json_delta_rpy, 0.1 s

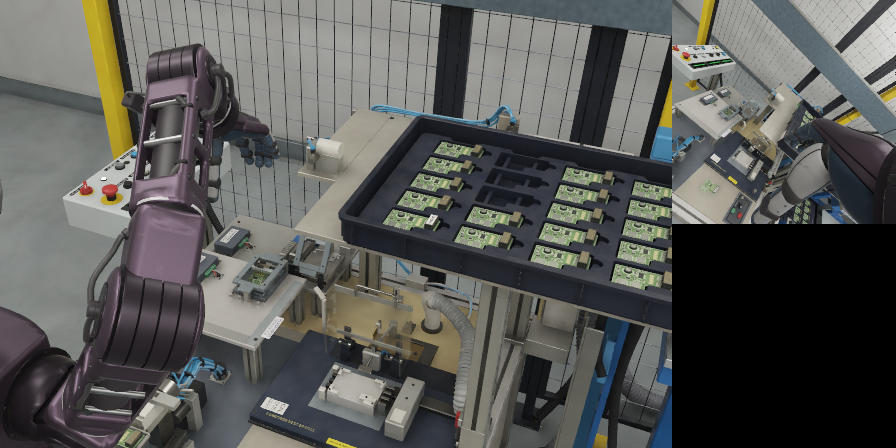R 331 -234 719, 0 0 -100, 100 0 0, 81, tips 13 -10 103, 18 89 104, 3 89 105, -11 90 102, -24 88 86. Camera -359 -694 1212, 75 34 -57, 41 -91 0

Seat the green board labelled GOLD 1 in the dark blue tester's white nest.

{"arm": {"grip": 0.90, "index": {"index_x": -2.0, "index_y": 0.0, "index_z": 0.0}, "middle": {"middle_x": 0.0, "middle_y": -21.1, "middle_z": -11.0}, "ring": {"ring_x": 0.0, "ring_y": -27.0, "ring_z": -6.0}, "little": {"little_x": 2.0, "little_y": -18.0, "little_z": 5.0}}}
